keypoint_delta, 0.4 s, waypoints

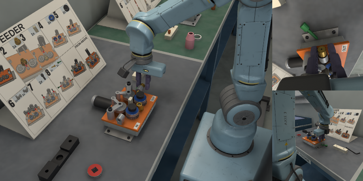R -2 636 757, -5 99 -12, 91 0 -41, 19. Camera 698, -2 66 75, 100 3 0

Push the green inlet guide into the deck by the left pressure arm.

R497471510495498488496498491
